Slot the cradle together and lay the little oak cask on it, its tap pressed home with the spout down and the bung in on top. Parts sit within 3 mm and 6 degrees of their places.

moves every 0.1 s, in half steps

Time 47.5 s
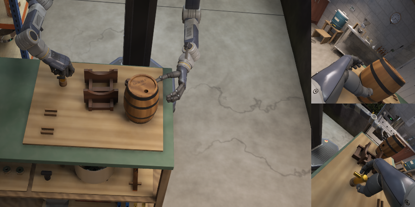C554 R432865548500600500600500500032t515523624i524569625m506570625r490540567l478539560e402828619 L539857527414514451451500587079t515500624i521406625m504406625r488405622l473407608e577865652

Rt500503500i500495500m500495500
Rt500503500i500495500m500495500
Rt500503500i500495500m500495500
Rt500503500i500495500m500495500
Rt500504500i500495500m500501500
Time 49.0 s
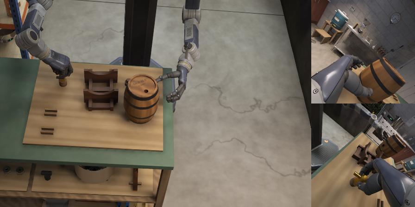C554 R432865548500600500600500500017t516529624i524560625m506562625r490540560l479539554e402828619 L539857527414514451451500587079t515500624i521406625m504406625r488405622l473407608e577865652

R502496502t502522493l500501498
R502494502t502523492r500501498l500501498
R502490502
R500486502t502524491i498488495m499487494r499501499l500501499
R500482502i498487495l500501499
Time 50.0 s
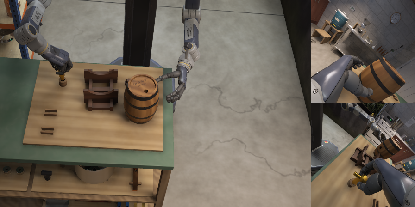C554 R432857549500600500600500500016t516529624i523559625m507561625r490542556l478542551e401825618 L539857527414514451451500587079t515500624i521406625m504406625r488405622l473407608e577865652

R504472501
R504472501
R502474502
R502478502
R502484502
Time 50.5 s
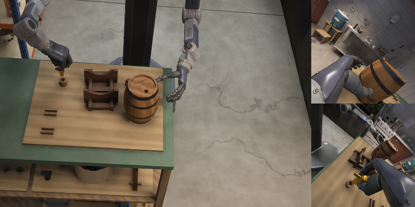C554 R432851548500600500600500500016t516529624i523559625m507561625r490543556l478542551e400823616 L539857527414514451451500587079t515500624i521406625m504406625r488405622l473407608e577865652

hold
hold
hold
R504488501500502500500e496490499
R506476501500508500500
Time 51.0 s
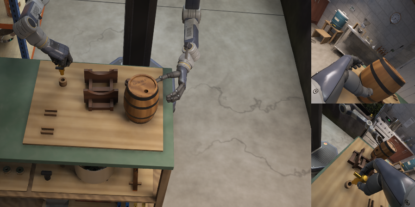C554 R433849548500600501600500498016t516529624i523559625m507561625r490543556l478542551e400821616 L539857527414514451451500587079t515500624i521406625m504406625r488405622l473407608e577865652

R510462498500512500500
R513450495498516500500
R521440492498524500500
R527432490500530500500e491474494
R532436487500534500500e492470489
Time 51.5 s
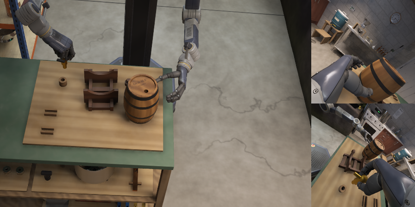C554 R437834545499600500597501477016t516529624i523559625m507561625r490543556l478542551e398817615 L539857527414514451451500587079t515500624i521406625m504406625r488405622l473407608e577865652

R536444486500536500500
R538452486500534500500
R539458484500534500500
R541464483500536500500
R542470485498536500500
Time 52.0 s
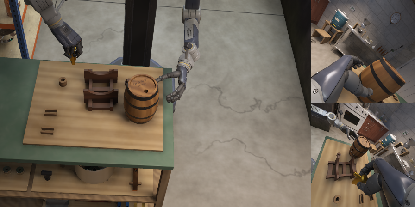C554 R448822540499600501584501445016t516529624i523559625m507561625r490543556l478542551e397811612 L539857527414514451451500587079t515500624i521406625m504406625r488405622l473407608e577865652

R542474485498536500500e499474486
R541476483500536500500t502527490i498487495
R543478483500536500500
R545482480500536500500
R545486480500536500500
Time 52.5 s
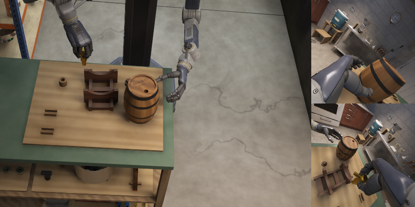C554 R459817535499600501560501420016t516529624i524559625m507561625r490543556l478542551e398804606 L539857527414514451451500587079t515500624i521406625m504406625r488405622l473407608e577865652

R543488483500536500500
R544490485498534500500
R545490482498534500500e520464461
R545492482500536500500e524462458
R545492482500536500500e529464455 Le504498499
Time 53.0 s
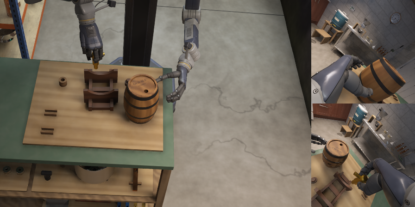C554 R471815529499600501530502405016t516529624i524559625m507561625r490543556l478542551e403795596 L539857527414514451451500587079t515500624i521406625m504406625r488405622l473407608e577865652

R545492482500536500500e535464454
R547492482500536500500
R548494484498536500500
R547494482498536502500m498484492
R547492480500536500500
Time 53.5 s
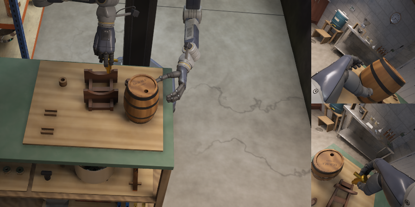C554 R484814523499600501496501400016t516529624i523559625m505561625r490543556l478542551e415786583 L539857527414514451451500587079t515500624i521406625m504406625r488405622l473407608e577864652

R547492480500536500500
R547494482500534500500
R546494484498534500500e570476463
R543494483498536502500e573478466
R545494482500536500500e575480470
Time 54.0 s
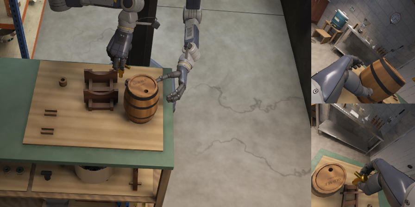C554 R496812518500600502463501407015t516529624i523559625m504561625r490543556l478542551e434780572 L539857527414514451451500587079t515500624i521406625m504406625r488405622l473407608e577864652

R545494482500536500500
R543494483500534500500
R543494483498534500500
R543496483498536502500
R545496482500536502500
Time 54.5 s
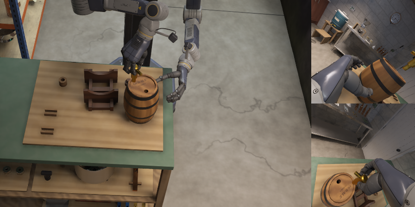C554 R509812512500600502434501425015t516529624i523559625m504561625r490543556l478542551e456777566 L539857527414514451451500587079t515500624i521406625m504406625r488405622l473407608e578864652

R545498482500534500500
R540502486498530500500t500527490
R532508489498526500500
R523516491498522500500
R515522493500516500500
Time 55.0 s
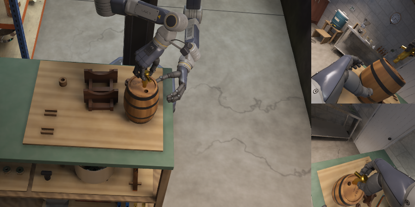C554 R518814508500600502417501445015t516530624i523559625m504561625r490543556l478542551e478778567 L539857527414514451451500587079t515500624i521406625m504406625r488405622l473407608e578864652

R507520496500508500500
R502516502
R498510502
R498502502
hold
hold
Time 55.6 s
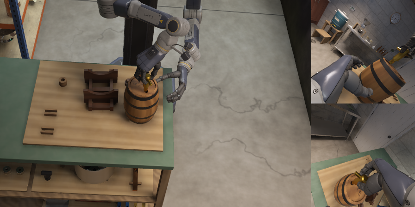C554 R519818507500600502415501447015t515530624i523559625m504561625r490543556l478542551e481780567 L539857527414514451451500587079t515500624i521406625m504406625r488405622l473407608e578864652

hold
hold
R495498503
hold
Rt499526490
hold
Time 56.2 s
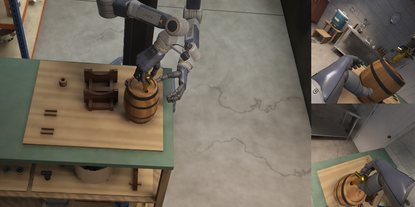C554 R519818507500600502415501447015t515529624i523559625m504561625r490543556l478542551e480780567 L539857527414514451451500587079t515500624i521406625m504406625r488405622l473407608e578864652

hold
hold
R499498504500498498500
R499500504498496498500
R501502504498496498500
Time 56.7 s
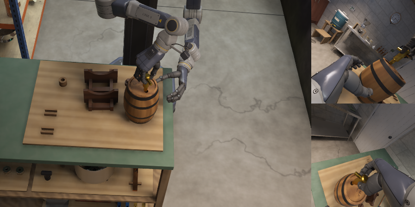C554 R519818507500600501416501445015t515529624i523559625m504561625r490543556l478542551e479780567 L539857527414514451451500587079t515500624i521406625m504406625r488405622l473407608e578864652

R501502504500496498500e496498499
R501502504500494498500e492496500
hold
R499500504500498500500
R499500504500498500500
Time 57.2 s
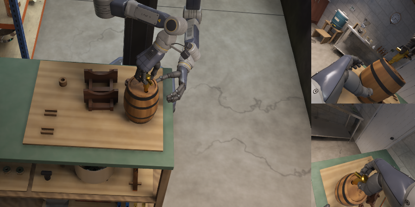C554 R520819508501600501418501442015t515529624i523559625m504561625r490543556l478542551e477780566 L539857527414514451451500587079t515500624i521406625m504406625r488405622l473407608e577865652

hold
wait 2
R500500502
R502500500
hold
R500500502
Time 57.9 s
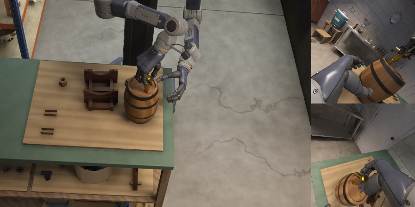C554 R520819507501600501419501442015t515529624i523559625m504561625r490543556l478542551e477780566 L539857527414514451451500587079t515500624i521406625m504406625r488405622l473407608e577865652

R498502502
hold
R496500503
R498500502
R498502502
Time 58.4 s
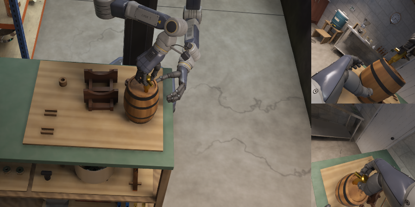C554 R520820507501600501419501442015t515529624i523559625m504561625r490543556l478542551e477781566 L539857527414514451451500587079t515500624i521406625m504406625r488405622l473407608e577865652

R498502502
R498502502
R499502504
hold
R499500504t499526490m501483491
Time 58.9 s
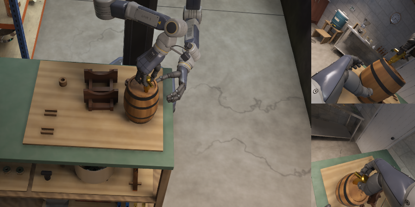C554 R520821507501600501419501442015t515529624i523559625m504561625r490543556l478542551e477781566 L539857527414514451451500587079t515500624i521406625m504406625r488405622l473407608e577865652

R498502502
R498502502
hold
R499500504
hold
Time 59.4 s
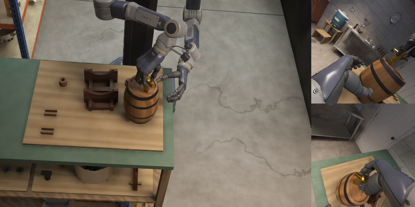C554 R520822507501600501419501442015t514529624i523558625m505561625r490543556l478542551e477782566 L539857527414514451451500587079t515500624i521406625m504406625r488405622l473407608e577865652

hold
hold
R498498502
R498500502500502500500
R498500500500504500500
R498500500500506500500
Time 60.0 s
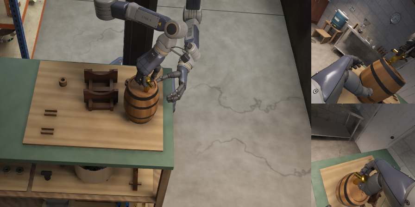C554 R520823507501600501417501444015t513529624i523558625m505561625r490543556l478542551e478782566 L539857527414514451451500587079t515500624i521406625m504406625r488405622l473407608e577865652

R498500502500506500500t501527490
R498502502500504500500
R498502502
R498502502500502500500
R498502502
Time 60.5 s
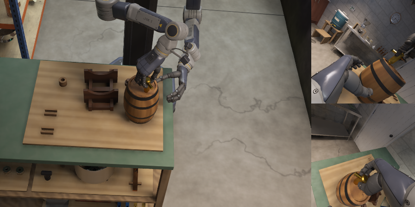C554 R520824507501600501416501446015t513529624i523558625m505561625r490543556l478542551e479783566 L539857527414514451451500587079t515500624i521406625m504406625r488405622l473407608e577865652

R498502502
R498502502
R498504502
R498504502
R498504502
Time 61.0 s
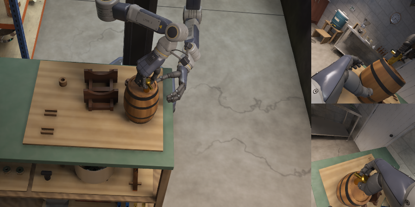C554 R520825507501600501416501446015t513529624i523558625m505561625r490543556l478542551e479783566 L539857527414514451451500587079t515500624i521406625m504406625r488405622l473407608e577865652

R498502502
R499502504t502527490
R499504504
R498504502
R498504502
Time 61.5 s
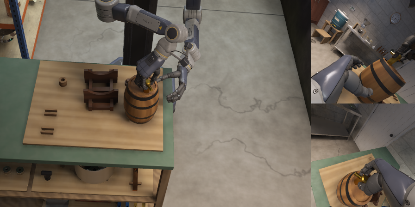C554 R520826507501600501416501446015t514529624i523558625m505561625r490543556l478542551e479784566 L539857527414514451451500587079t515500624i521406625m504406625r488405622l473407608e577865652

R498504502
R498504502
hold
R498498502
hold
hold
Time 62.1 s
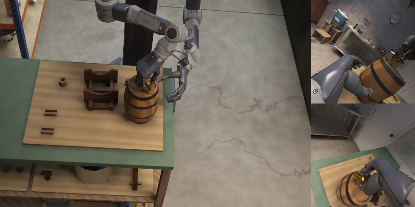C554 R520826507501600501416501446015t514529624i523558625m505561625r490543556l478542551e479784566 L539857527414514451451500587079t515500624i521406625m504406625r488405622l473407608e577865652

hold
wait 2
R498502502
R498506502
R498512502t503527490
R498514502
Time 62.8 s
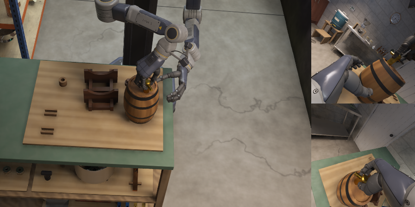C554 R520827507501600500416501446015t514529624i523558625m505561625r490543556l478542551e479785566 L539857528414514451451500587079t515500624i521406625m504406625r488405622l473407608e577865652

R500516502
R500518502
R500518502
R500520502
hold
R500520502t504528490i498488496m501486495
hold
R500522502
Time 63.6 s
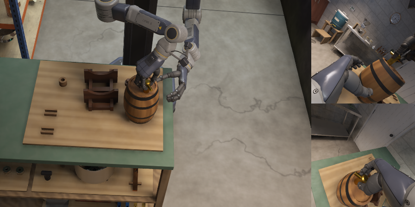C554 R520827507501600500415501447015t515529624i524558625m506561625r490543556l478542551e479785566 L539857528414514451451500587079t515500624i521406625m504406625r488405622l473407608e577865652

hold
hold
R500520500
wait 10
R500502500500500500500
R500510500
R500520502
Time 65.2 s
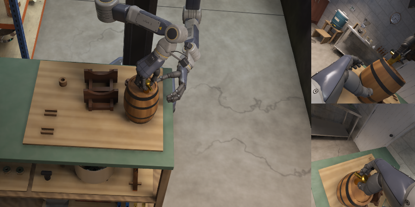C554 R520827507501600500415500447015t514529624i524557625m506561625r490543556l478542551e479785566 L539857527414514451451500587079t515500624i521406625m504406625r488405622l473407608e577865652

R498498502
hold
R500500500
hold
hold
